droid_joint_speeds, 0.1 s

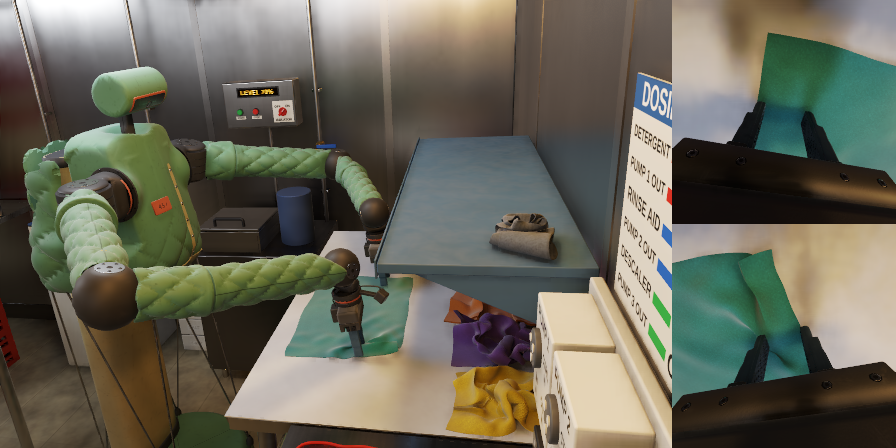R joints 88 51 -101 106 -101 73 -132, 784 -250 920, 14 3 -99, 17 -99 0, 40. L joints 77 40 -87 106 73 -85 70, 771 122 919, 11 1 -99, 7 -100 0, 46. Torso joints 704. Base. Camera 1104 -1336 1646, -29 89 -34, 96 28 -8

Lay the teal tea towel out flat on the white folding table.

[-0.02, 0.00, 0.00, -0.01, -0.01, -0.01, 0.00, 0.63, -0.01, 0.00, 0.00, -0.01, -0.01, 0.01, 0.00, 0.58, 0.001, 0.000, 0.000, 0.00]
